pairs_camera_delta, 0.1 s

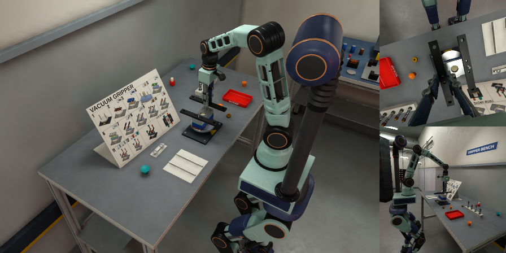R 88 -128 1438, 0 75 66, -54 55 -63, 23. Base. Camera 1857, 0 -76 -65

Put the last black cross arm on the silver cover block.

position x=+1 y=+1 z=+1 rotation rx=+0.0 ry=-0.4 rz=-0.3 grip=-23 | base forward=+0 left=+0 turn_left=+0.0
